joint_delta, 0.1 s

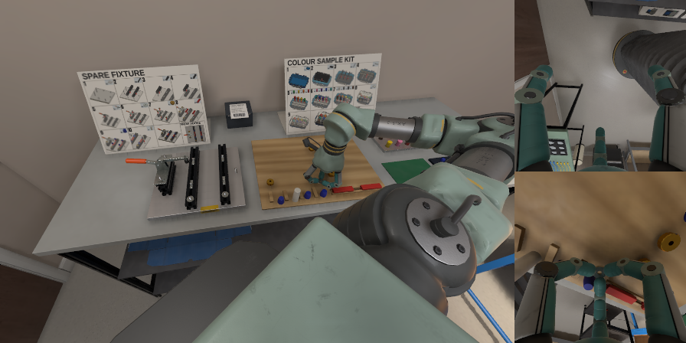R joints 105 106 -118 129 -132 99 -63, 236 -490 31, 0 0 -100, -54 -84 0, 15, tips 0 -16 132, 13 7 132, -14 7 132. L joints -3 128 24 124 -79 100 -80, 307 332 324, 0 0 -100, 0 -100 0, 142, tips 0 82 147, 71 -41 147, -71 -41 147. Torso joints 380. Base. Head -43 49. Camera 80 -54 552, 48 -45 -75, -68 -74 0

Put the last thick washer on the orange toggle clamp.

R496502531505504529486485t500503498i496498497m505497497 B500500500
